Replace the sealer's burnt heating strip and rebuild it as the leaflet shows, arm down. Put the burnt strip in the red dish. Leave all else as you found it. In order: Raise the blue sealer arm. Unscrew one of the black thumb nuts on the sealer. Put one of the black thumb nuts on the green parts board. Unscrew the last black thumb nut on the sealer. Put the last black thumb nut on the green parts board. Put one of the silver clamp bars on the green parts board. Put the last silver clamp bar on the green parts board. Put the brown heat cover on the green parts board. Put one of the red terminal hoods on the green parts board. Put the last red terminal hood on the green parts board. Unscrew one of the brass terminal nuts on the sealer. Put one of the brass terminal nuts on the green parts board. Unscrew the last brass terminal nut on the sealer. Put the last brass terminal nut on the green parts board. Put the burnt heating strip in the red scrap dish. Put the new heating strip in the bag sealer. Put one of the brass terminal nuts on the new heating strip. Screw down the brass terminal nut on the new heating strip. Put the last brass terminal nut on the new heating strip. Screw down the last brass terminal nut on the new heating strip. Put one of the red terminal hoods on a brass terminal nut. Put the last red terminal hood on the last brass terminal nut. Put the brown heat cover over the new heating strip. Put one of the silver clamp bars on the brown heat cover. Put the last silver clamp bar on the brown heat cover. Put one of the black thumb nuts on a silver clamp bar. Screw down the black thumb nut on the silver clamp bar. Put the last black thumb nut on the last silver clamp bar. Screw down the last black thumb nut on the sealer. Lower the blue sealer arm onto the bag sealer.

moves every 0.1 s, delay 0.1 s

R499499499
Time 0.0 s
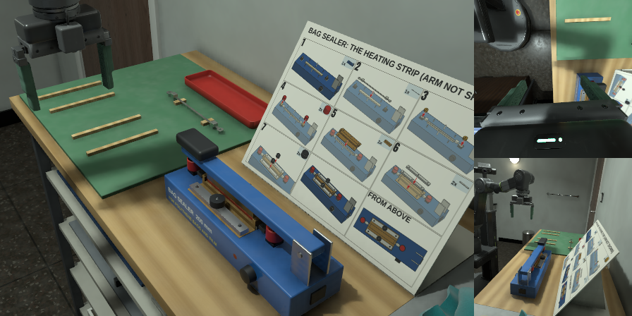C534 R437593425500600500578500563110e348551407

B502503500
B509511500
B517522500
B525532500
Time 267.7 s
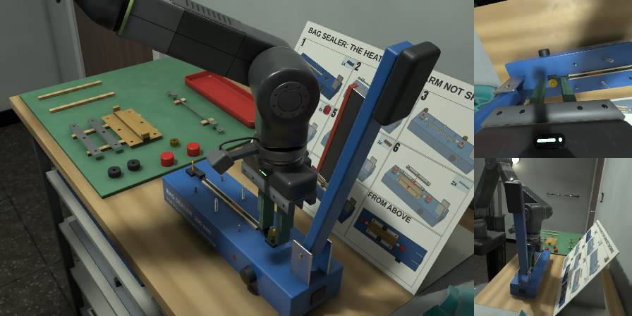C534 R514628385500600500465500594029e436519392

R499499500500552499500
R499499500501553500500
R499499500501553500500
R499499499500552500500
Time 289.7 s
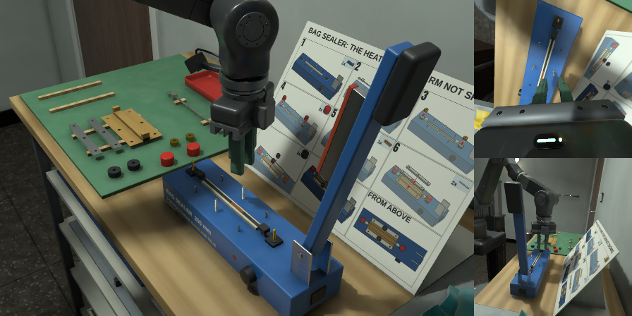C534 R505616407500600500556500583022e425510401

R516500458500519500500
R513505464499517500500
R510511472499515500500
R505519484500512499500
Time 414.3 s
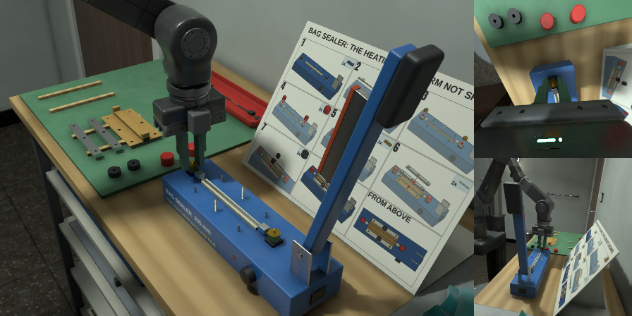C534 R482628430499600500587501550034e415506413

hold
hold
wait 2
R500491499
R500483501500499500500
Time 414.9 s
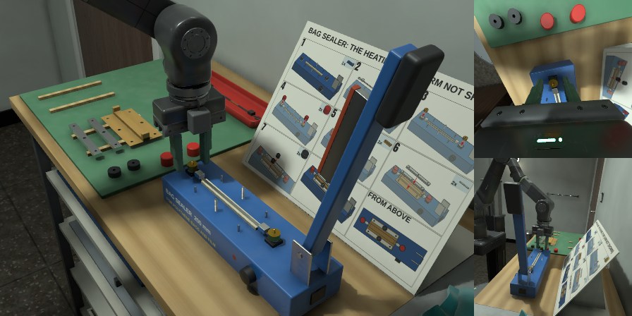C534 R482627430499600500587501549039e415506412

R499479510500498499500
R498480521500497499500
R497487536500496500500
R497495547500496500500
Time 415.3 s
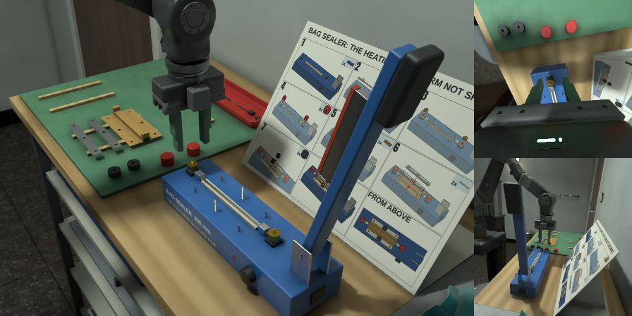C534 R481619439500600500585500553039e411504415

R496500553500495500500
R495502551500495500500
R496511541501496500500
R497521527
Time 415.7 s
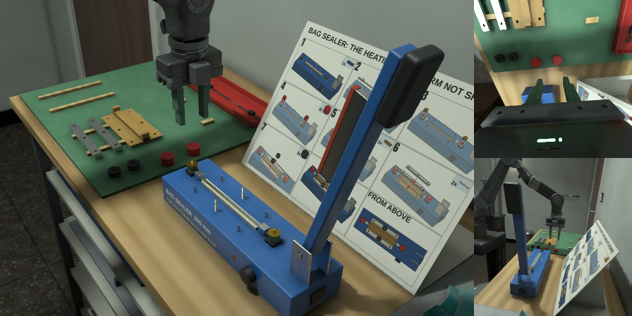C534 R480621460500600500581500559039e412509426

R498529512501499500500
R499532503
R500531499
R500528498
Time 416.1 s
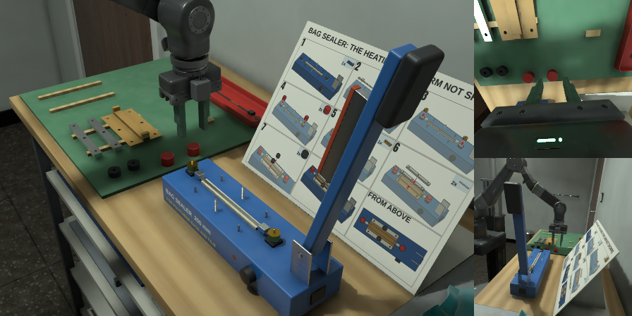C534 R480634463500600500580500559039e416516431

R500522498
R500516499
R499509499
hold
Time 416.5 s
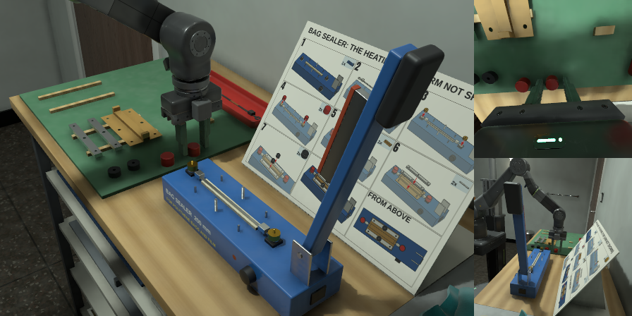C534 R480642463500600500580500559039e419519433

hold
R500499499
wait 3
R500499499
hold
hold
R500500499
hold
hold
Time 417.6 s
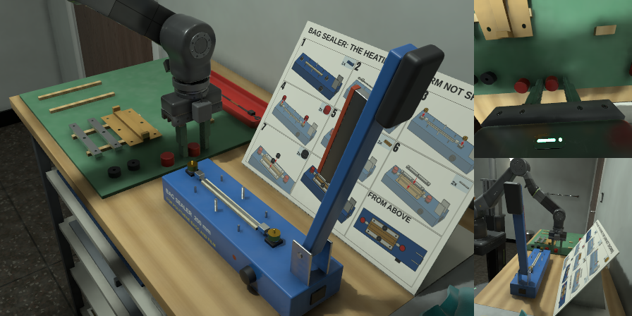C534 R480642463500600500580500559039e419520433

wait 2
R499499497
R498499497499499500460
hold
R499500499500500500500
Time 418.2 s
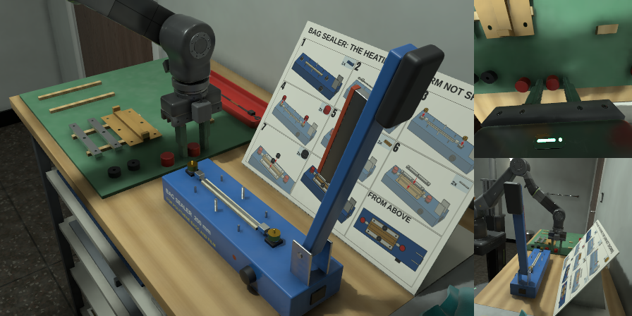C534 R480642463500600499580500560039e419519433

hold
hold
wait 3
R500494499
R500489499
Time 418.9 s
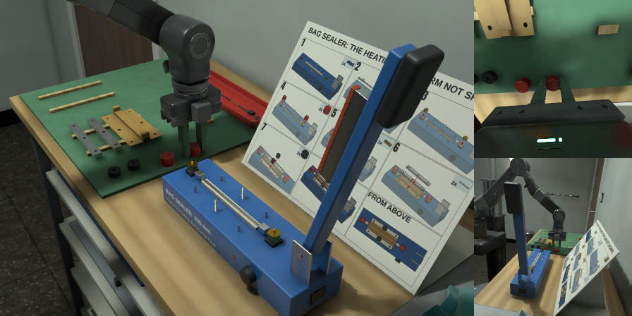C534 R480642463500600500580500560026e419519433

R500483499
R500478499
R499470499
R500462498
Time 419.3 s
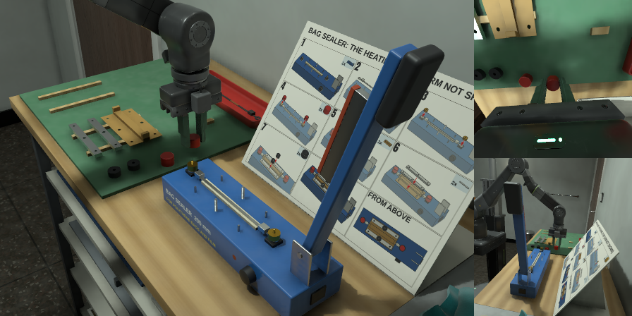C534 R480634463500600500580500560026e415514430

R503458490
R508461479
R515475465
R520490455
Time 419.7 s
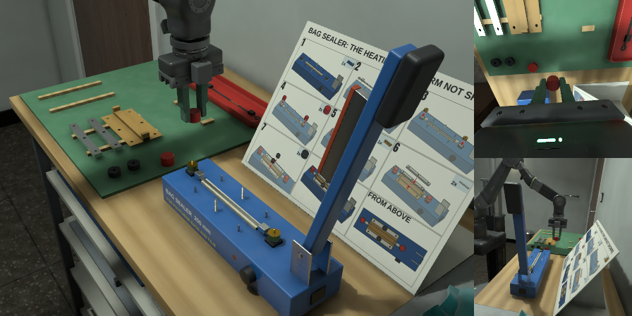C534 R482617457500600500580500560026e412508422

R523499450
R523500450
R522500450
R522499450
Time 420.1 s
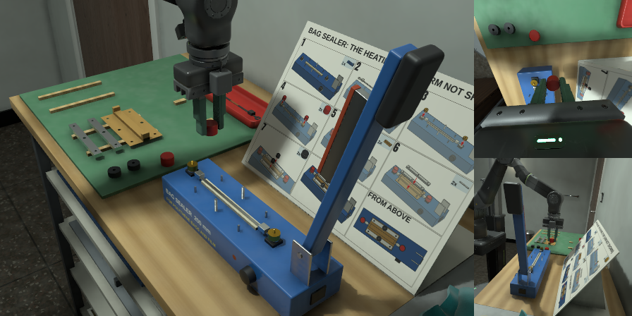C534 R492617436500600500580500560026e417508413

R522499451
R522499452
R522499452
R522499452
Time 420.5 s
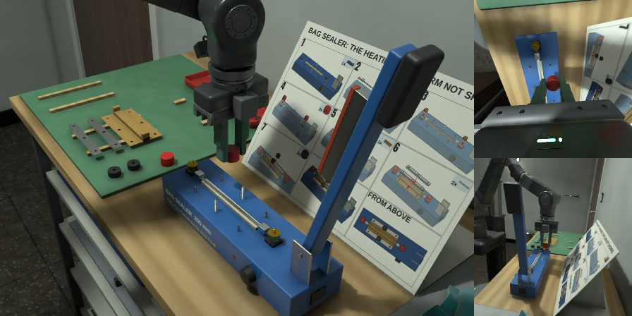C534 R501617415500600500580500560026e424509404

R522499452
R521500453
R519500457
R516500463
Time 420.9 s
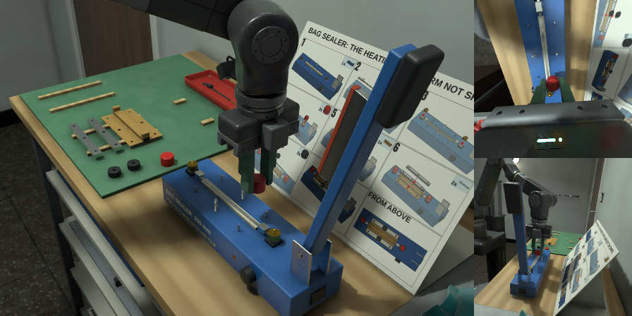C534 R511617395500600500580500560026e430513395

R511505474
R506510485
R501511494
R499509498
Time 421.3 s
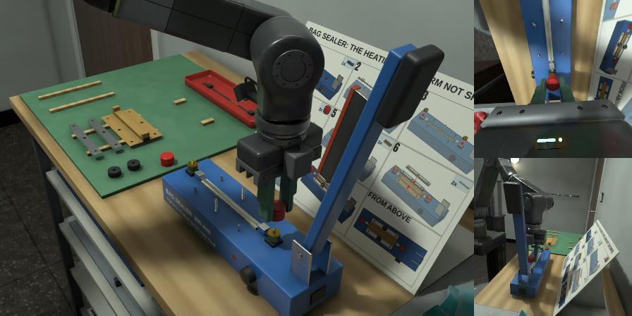C534 R515620385500600500580500560026e434516391

R498508499
R498507500
R499504500
hold
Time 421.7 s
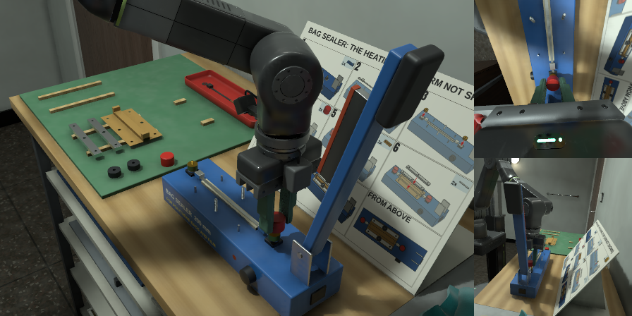C534 R515623385500600500580500560026e435517391

hold
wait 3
R498499501
hold
hold
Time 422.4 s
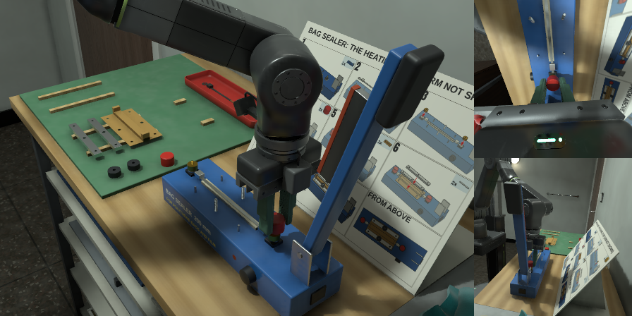C534 R515623385500600500580500560026e435517392

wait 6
R499500500
hold
R498501500
R498501500
R498501500
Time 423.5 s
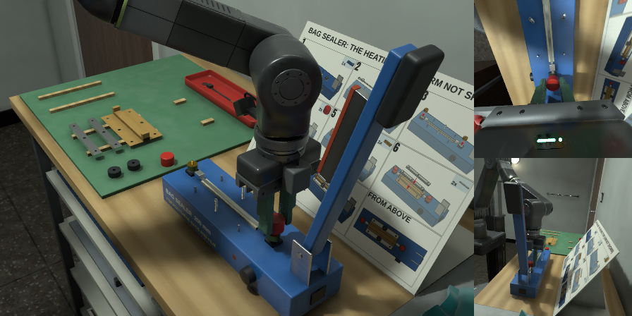C534 R514624385500600500580500560026e435517392

R499502500
R499503500
R499503500
R499502500
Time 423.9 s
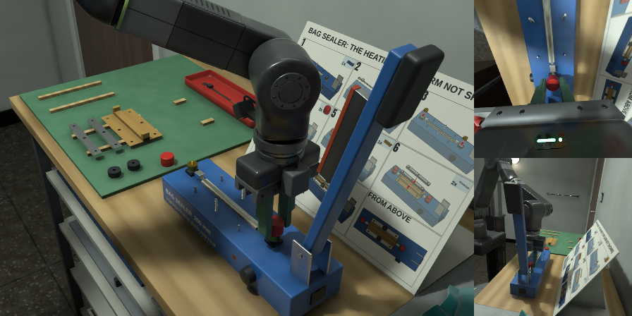C534 R514625385500600500580500560026e435518392

R499502500
R499502500
R499502500
hold
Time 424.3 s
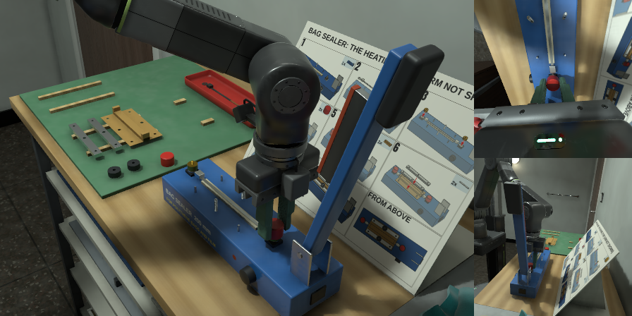C534 R514626385500600500580500560026e436518392

hold
hold
R499500500
R499501500
R499502500
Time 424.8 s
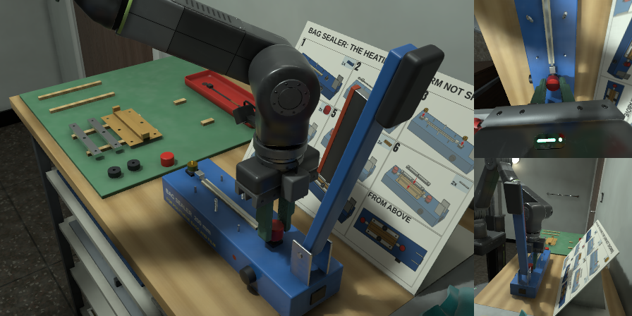C534 R515627385500600500580500560026e436519392

hold
R499501499
R499501499
hold
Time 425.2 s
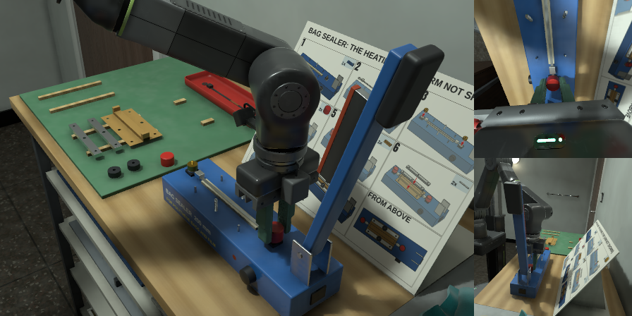C534 R515628385500600500580500560026e436519392

hold
R499501500
hold
R499502500
R499503500
hold
R499504499
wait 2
R499503499
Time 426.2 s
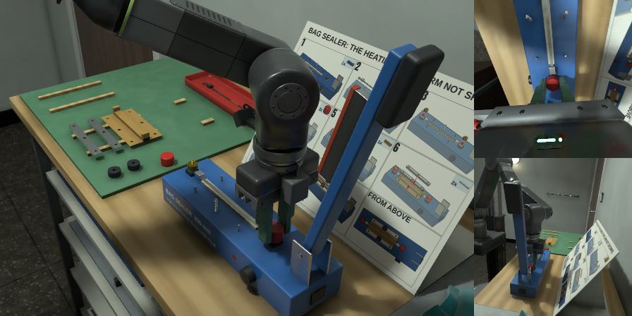C534 R515628385500600500580500560026e437519392

R499502499
R499501499
R499499499
hold
R499498500
R499497500
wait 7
R499498499
R499499499500500500515
R499499499500500500514
hold
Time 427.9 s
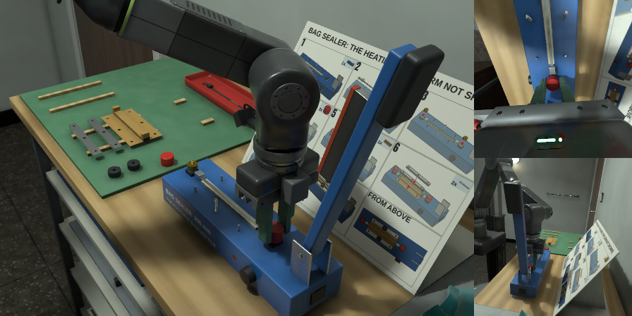C534 R515628385500600500580500560032e436519392

hold
hold
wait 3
R499491500
R498482501
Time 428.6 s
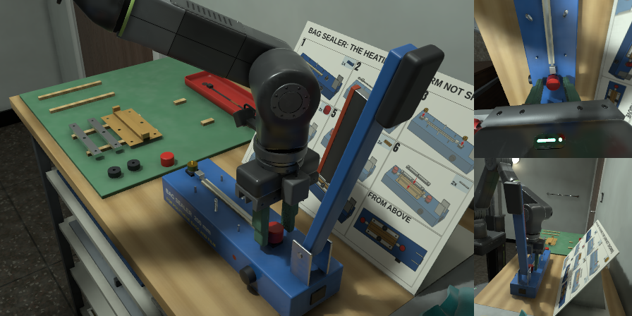C534 R515628385500600500580500560040e436519392

R497475503
R493475508
R484481522500501500500
R475490535
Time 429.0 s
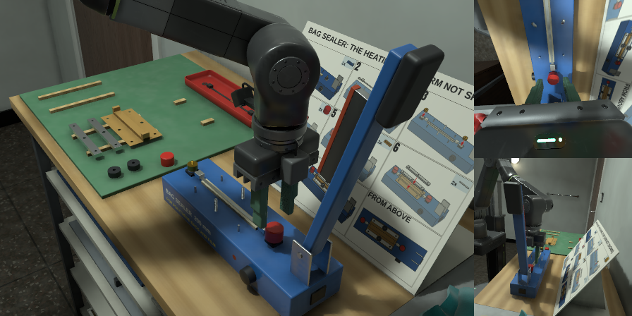C534 R513618388500600500580500560040e430513393

R470496543
R469498544
R468499544
R468499544
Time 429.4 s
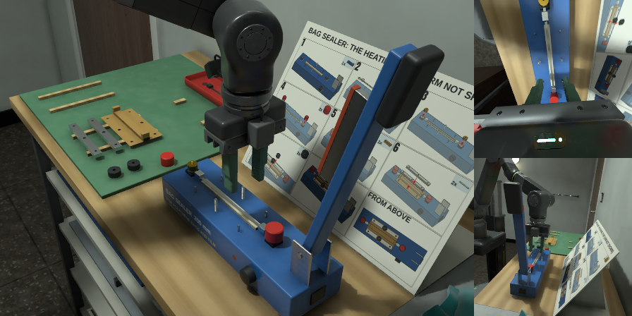C534 R501616406500600500581500559040e421507402

R467499544
R467499545501500500500
R467499544
R468500544
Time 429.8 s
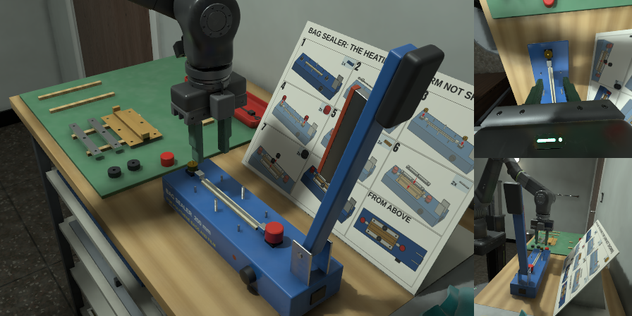C534 R487616425500600500581500559040e412503409

R469500544
R469500543
R469502542
R472506539
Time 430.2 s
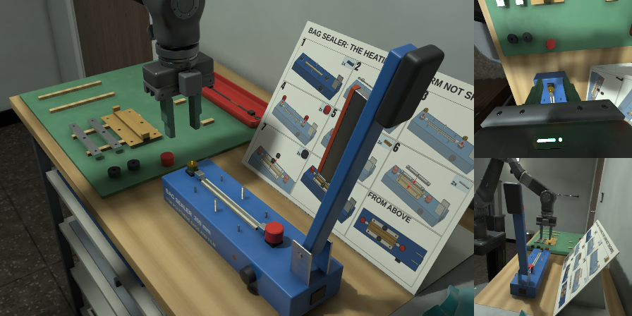C534 R474617444500600500581500559040e405502417

R481517525
R491528510
R497534501
R499533500
